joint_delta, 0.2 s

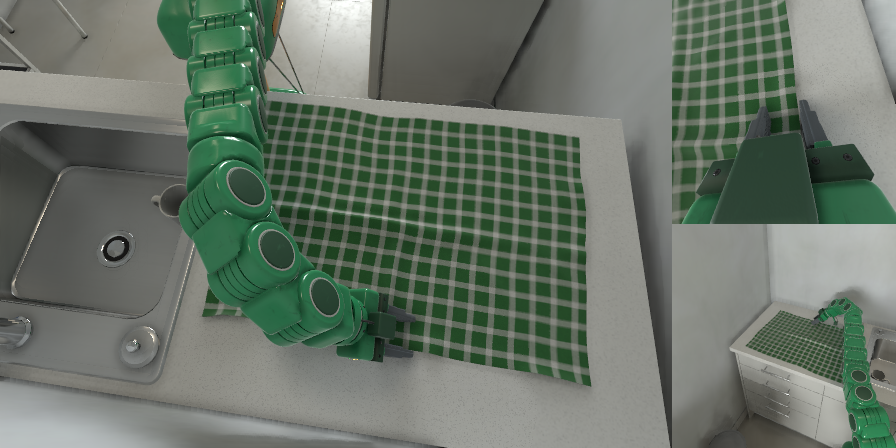R joints 58 29 8 -2 40 29 -71, 562 -797 930, 68 0 -73, 0 -100 0, 43. Camera 491 -854 1564, -9 34 -93, 99 13 -5

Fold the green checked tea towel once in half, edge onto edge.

R482491511516493490470487
